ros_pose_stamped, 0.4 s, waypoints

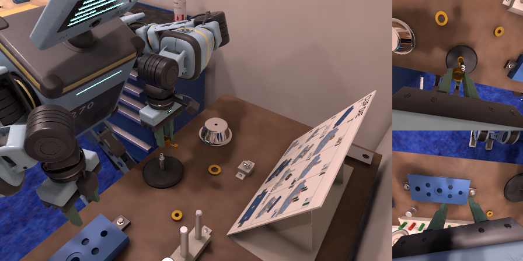R 462 -292 141, 0 0 -100, -29 96 0, 50. L 447 -23 126, 0 0 -100, -1 -100 0, 24. Base. Camera 836 -423 638, -44 61 -66, 81 58 0
right_pose: {position: {x: 0.4617, y: -0.2920, z: 0.1413}, orientation: {x: 0.147, y: -0.989, z: 0.001, w: 0.001}}
right_gripper: {position: 0.0503}
left_pose: {position: {x: 0.4471, y: -0.0232, z: 0.1262}, orientation: {x: 1.000, y: -0.005, z: -0.001, w: 0.000}}
left_gripper: {position: 0.0242}
base: {forward: 0.0000, left: 0.0000, turn_left: 0.000}

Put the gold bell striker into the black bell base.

right_pose: {position: {x: 0.4616, y: -0.2919, z: 0.1414}, orientation: {x: 0.147, y: -0.989, z: 0.000, w: 0.001}}
left_pose: {position: {x: 0.4407, y: -0.0374, z: 0.1130}, orientation: {x: 1.000, y: -0.004, z: -0.001, w: 0.002}}
left_gripper: {position: 0.0006}
